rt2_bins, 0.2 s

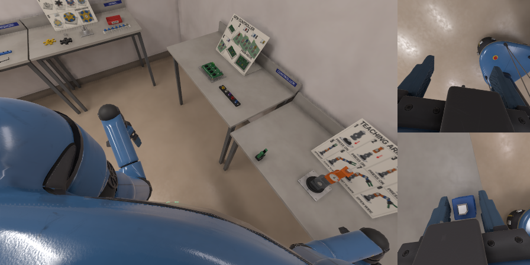R 200 -645 809, -37 -38 -85, -72 70 0, 49. L 345 489 954, 0 0 -100, 0 -100 0, 94. Base. Camera 94 23 1681, 49 18 -85, 34 -94 0

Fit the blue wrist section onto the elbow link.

0 128 128 128 128 128 128 231 128 128 128 128 128 128 0 128 128 128
